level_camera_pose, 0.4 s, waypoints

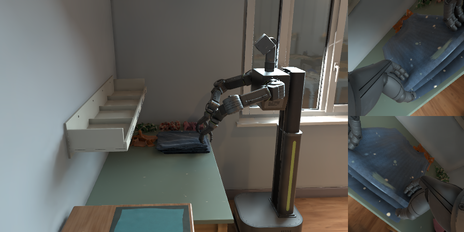R 192 797 2078, 13 99 0, -99 13 -2, 41, tips 13 13 104, 18 66 105, 3 67 105, -11 67 102, -23 69 92. L 200 798 1896, 13 99 -1, 99 -13 -1, 39, tips 13 -15 105, 17 -66 105, 3 -66 105, -11 -65 102, -23 -67 92. Base. Camera 867, -1 31 95, 100 2 0
R548699770513599500401513498041t500500500i500500500m500500500r500500500l500500500 L550699724513599499599487499039t500500500i500500500m500500500r500500500l500500500 B500500500

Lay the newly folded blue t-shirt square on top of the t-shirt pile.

R548699770494600500400494499033t500503500i500497500m500495500r500495500l500497500 L551699724494600500600506492026t501489498i500508499m500506499r500506500l500506500
